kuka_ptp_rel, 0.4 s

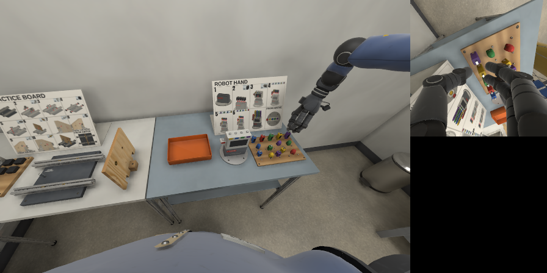R joints 121 56 -130 103 -70 30 -34, 695 -408 98, -16 25 -95, -96 19 21, 25, tips 0 -24 177, 15 23 178, -15 23 178. Torso joints 580. Base. Camera 133 0 613, 66 7 -75, 9 -100 -1

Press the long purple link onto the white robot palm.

PTP_REL {A1 -2.66, A2 0.08, A3 0.15, A4 -0.26, A5 1.75, A6 -1.58, A7 0.38}
GRIP(25.2)
